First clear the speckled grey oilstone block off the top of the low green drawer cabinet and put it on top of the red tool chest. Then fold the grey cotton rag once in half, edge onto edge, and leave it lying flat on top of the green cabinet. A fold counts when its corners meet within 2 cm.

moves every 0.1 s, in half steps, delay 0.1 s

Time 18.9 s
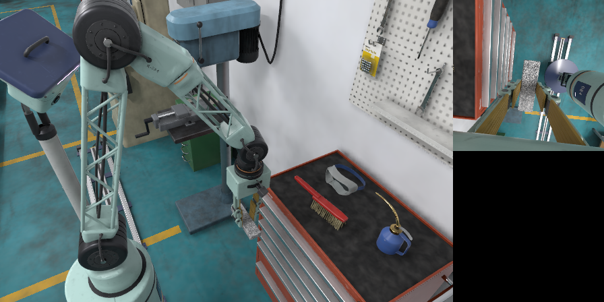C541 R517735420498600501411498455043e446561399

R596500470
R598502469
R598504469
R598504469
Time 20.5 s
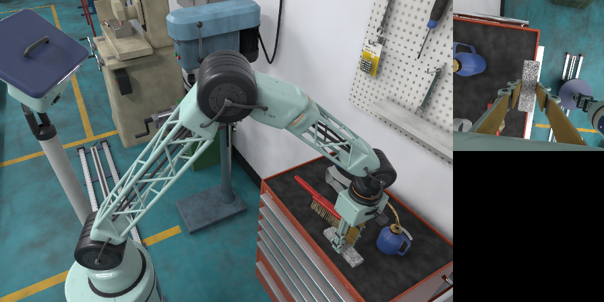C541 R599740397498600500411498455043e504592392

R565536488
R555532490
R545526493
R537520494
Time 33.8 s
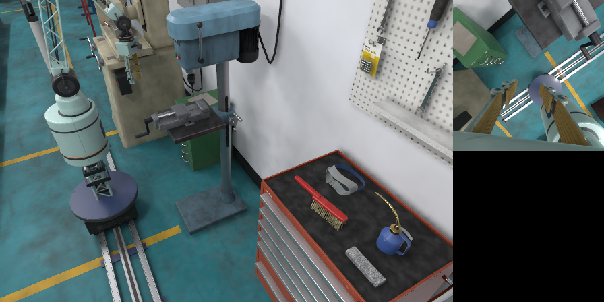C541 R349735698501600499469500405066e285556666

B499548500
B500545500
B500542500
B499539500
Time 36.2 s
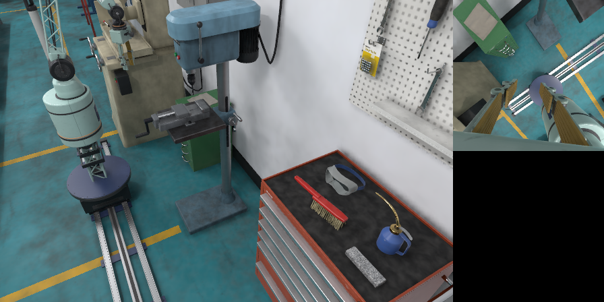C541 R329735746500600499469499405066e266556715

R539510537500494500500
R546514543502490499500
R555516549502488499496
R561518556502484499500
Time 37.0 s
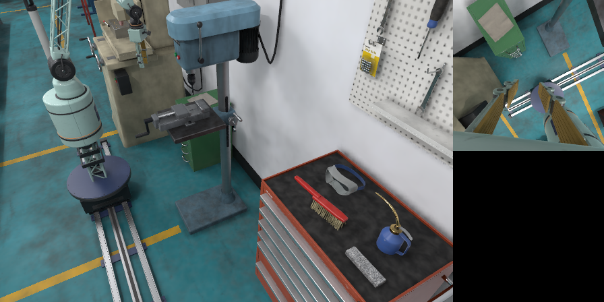C541 R352742768499600498486498401056e291566733

R574536570504480498496
R571538569503480497500
R569540565503482497497
R569544565505482496500
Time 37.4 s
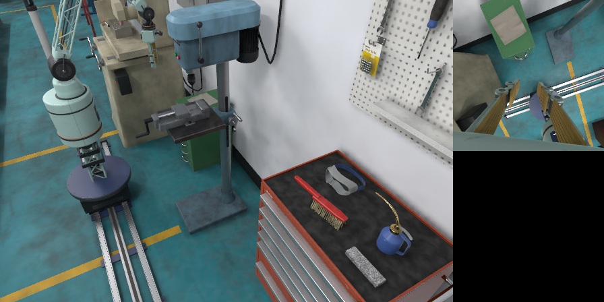C541 R367750782499600498501498400050e306575745

R570546563505480496497
R570546563505480496500
R568548563503480497496
R566552562503480497500
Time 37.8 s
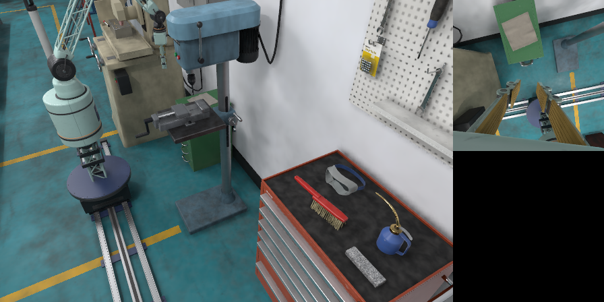C541 R381759796499600498515499401044e320587756

R566556562505480496497
R564558559505482496500
R563560557505482496497
R562564555503482497500
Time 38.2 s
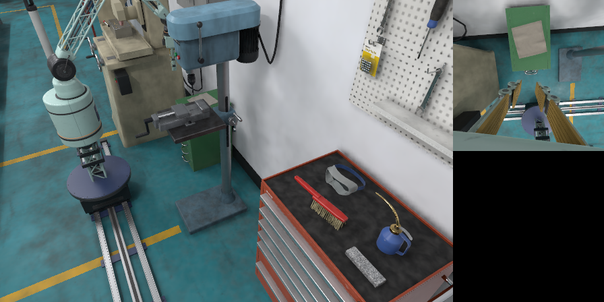C541 R395771808498600498529499404038e333601766

R559566552503480497497
R557570553505480496500
R554574552505480496500
R554578550504482494500
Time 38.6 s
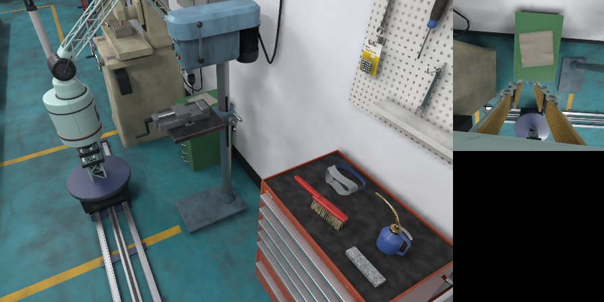C541 R407785820498600498542499409036e344617775

R550580547504482494500
R549582544505480496500
R547582540505480496500
R543586537505486496500
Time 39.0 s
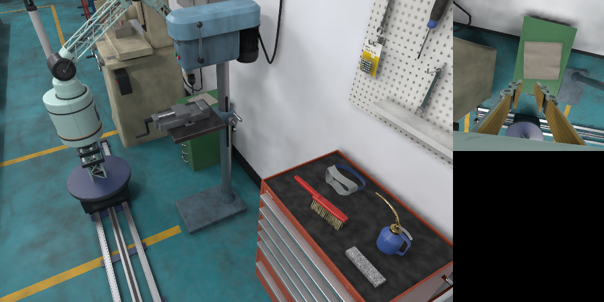C541 R416800828498600498553500415036e351631781

R537586534504492494500
R531582525
R524574520
R518562516503500497500
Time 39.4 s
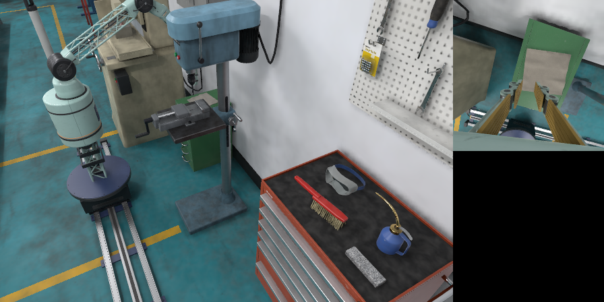C541 R424818835499600499559500419036e358649788

R515556513
R510548508
R509540505
R506528504
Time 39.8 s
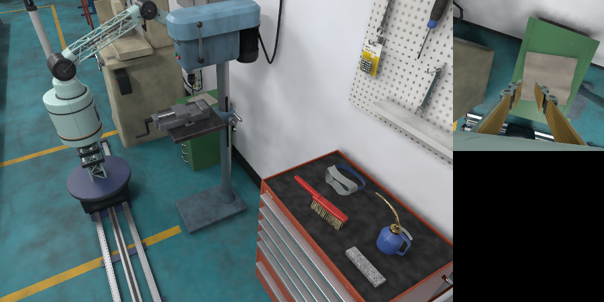C541 R428831838499600499559500419036e362662791

R506520504
hold
hold
hold
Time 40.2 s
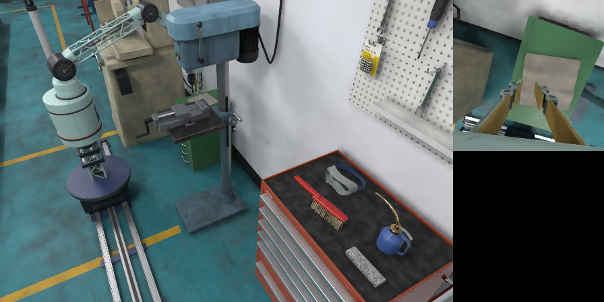C541 R429835839500600499559500419036e363664791

R500500500
hold
R500502500
R500506500
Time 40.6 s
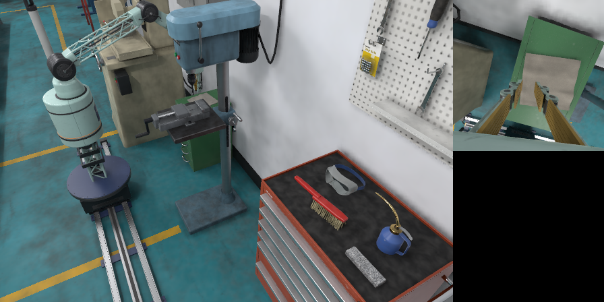C541 R429835839500600500559500419036e363664791

R500510500
R500512500
R500514500
R500518500
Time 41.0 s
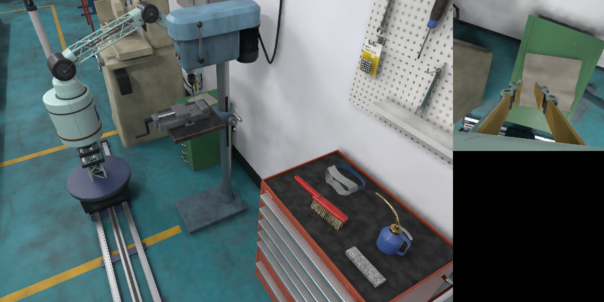C541 R429837839500600500559500419036e363665791

R500522500
R499526498
R501528497
R502528499
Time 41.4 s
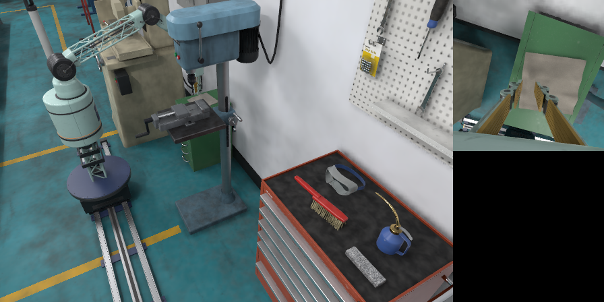C541 R429842838500600500559500419036e364670792

R503526501
R501524502
R501522502
R500522500
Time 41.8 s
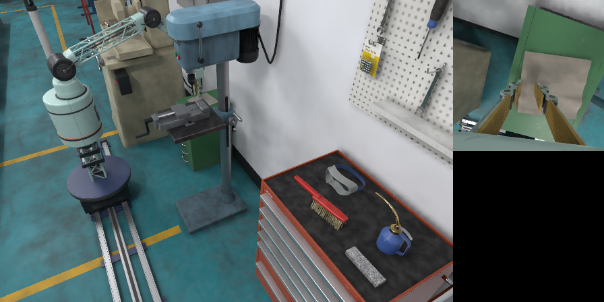C541 R429848839500600500559500419036e366675793

R500518500
R502514499
R502508499
R500508500
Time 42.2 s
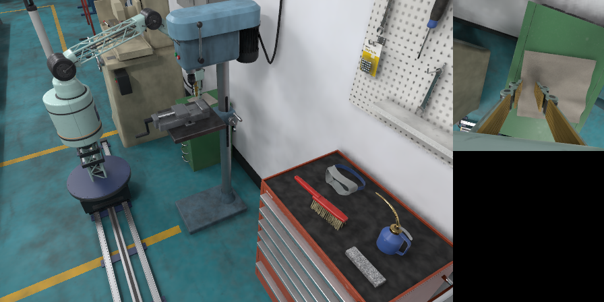C541 R429850839500600500559500419036e366677793

hold
hold
R500508500500500500495
hold
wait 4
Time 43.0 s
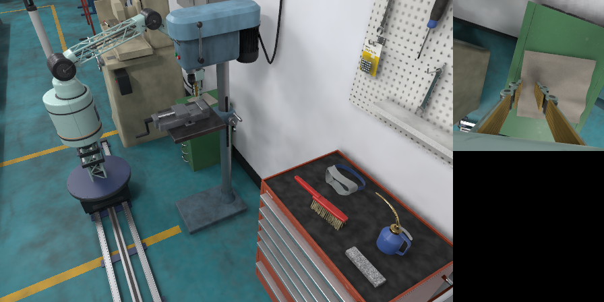C541 R429850839500600500559500419030e366677793

R499506498
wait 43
R497506499500500500497
hold
hold
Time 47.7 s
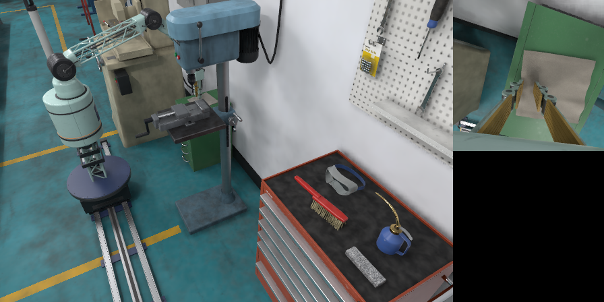C541 R429850839501600500559500419028e366677793

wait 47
R500506500500500500496
hold
hold
hold
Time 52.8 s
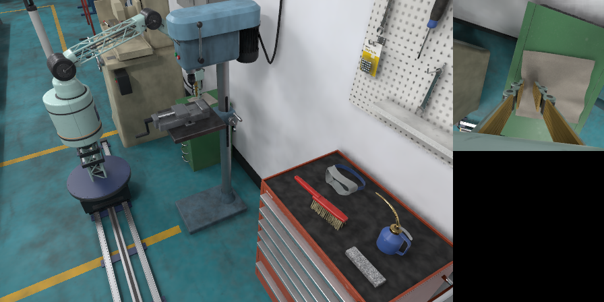C541 R429851839501600500559499419023e366677793

R497506499
hold
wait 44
R499506498501500502496
hold
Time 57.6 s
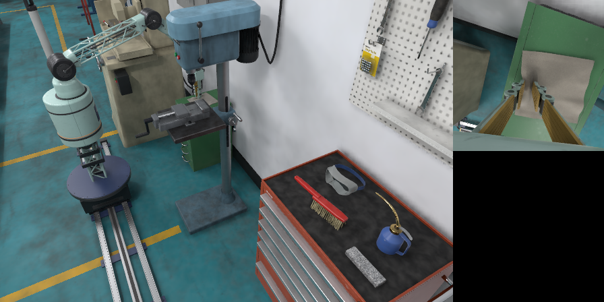C541 R429851839501600500559500419023e366677793

hold
hold
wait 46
R498506501498500501497
hold
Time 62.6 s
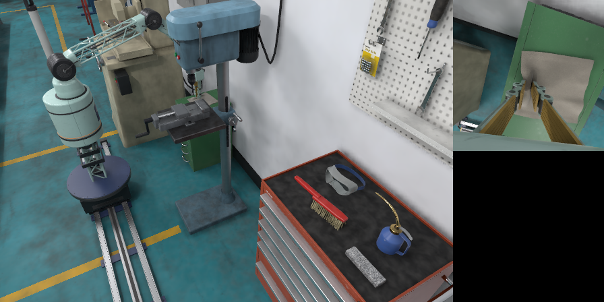C541 R429851839500600500559500419019e366677793

R497506499500500500500
hold
hold
hold
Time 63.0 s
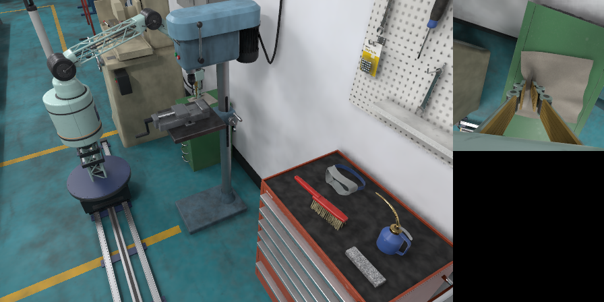C541 R429851839501600500559500419015e366677793

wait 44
R498504501500500500496
hold
hold
hold
R499504498498500501497
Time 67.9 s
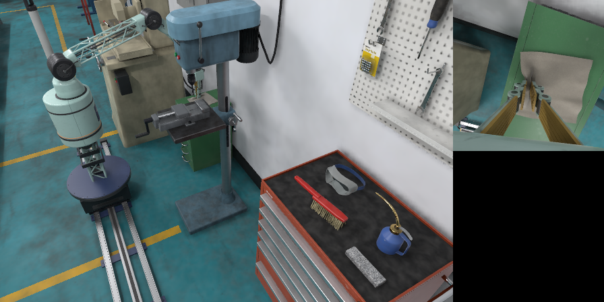C541 R429851839501600500559500419012e366677793

hold
hold
hold
R500504500500500500497
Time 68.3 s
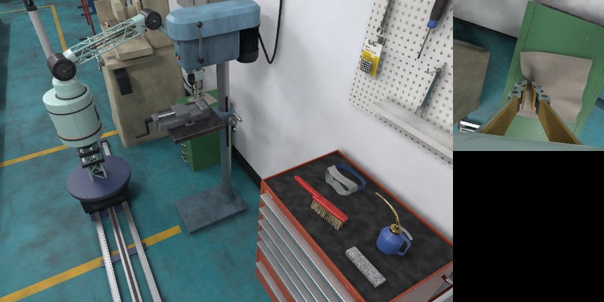C541 R429851839500600500559499419009e366677793

R499504498500500500497
hold
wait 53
R499498498503500503500
R501492497507500506500
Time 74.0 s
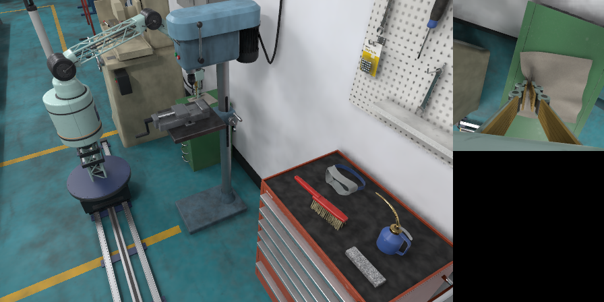C541 R429851839500600500559500419008e366677793

R504488494508500507500
R504486494510500508500
R505486491510500508500
R507488490513500509500
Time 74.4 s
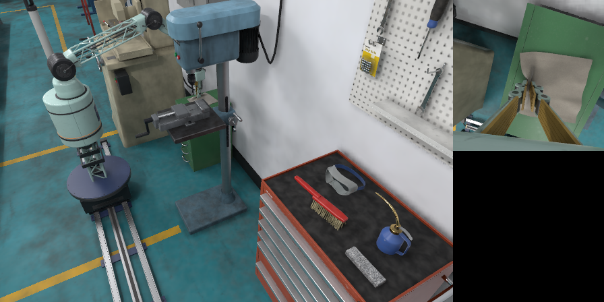C541 R430848838496600506559507420008e369675788

R508490490513500509500
R509490487514500511500
R510488484515500513500
R512490483517500512500
